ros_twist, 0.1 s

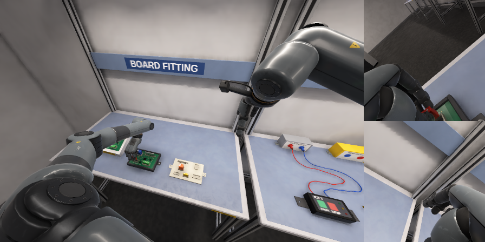R 506 -8 480, 0 0 -100, 100 0 0, 96, tips 17 -13 122, 29 106 123, 6 107 125, -18 107 121. L 409 519 71, -9 -3 -100, 99 14 -9, 2, tips 17 -37 122, 24 -56 124, 6 -56 124, -13 -42 56. Base. Camera 128 37 745, 70 33 -63, 43 -90 0

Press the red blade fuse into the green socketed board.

right_twist: {linear: {x: 0.000, y: 0.000, z: 0.000}, angular: {x: 0.00, y: 0.00, z: 0.00}}
right_gripper: {position: 0.096}
right_thumb: {thumb_x: 0.000, thumb_y: 0.000, thumb_z: 0.000}
right_index: {index_x: 0.000, index_y: 0.000, index_z: 0.000}
right_middle: {middle_x: 0.000, middle_y: 0.000, middle_z: 0.000}
right_ring: {ring_x: 0.000, ring_y: 0.000, ring_z: 0.000}
left_twist: {linear: {x: 0.000, y: 0.000, z: 0.000}, angular: {x: 0.00, y: 0.00, z: 0.00}}
left_gripper: {position: 0.000}
left_thumb: {thumb_x: 0.000, thumb_y: 0.000, thumb_z: 0.000}
left_index: {index_x: 0.000, index_y: 0.000, index_z: 0.000}
left_middle: {middle_x: 0.000, middle_y: 0.000, middle_z: 0.000}
left_ring: {ring_x: 0.000, ring_y: 0.000, ring_z: 0.000}
cmd_vel: {linear: {x: 0.000, y: 0.000}, angular: {z: 0.00}}
